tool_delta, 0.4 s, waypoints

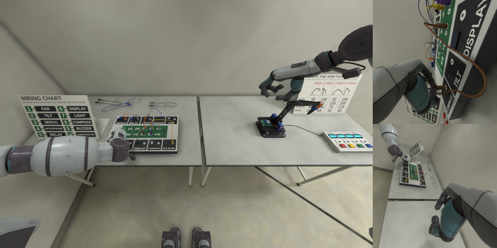R 370 347 428, 0 100 0, -82 0 57, 9, tips 24 37 133, 26 79 136, 9 54 93. L -463 660 409, -80 59 12, -9 8 -99, 0, tips 23 -49 132, 28 -67 135, 9 -55 79. Base. Head 0 51. Camera 739, 0 78 63, 100 0 0

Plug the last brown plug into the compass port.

R500500501500500500500t500500500i500500500m500500499 L505504505499500501500t504485491i502516491m500501501 B500500500 E500499
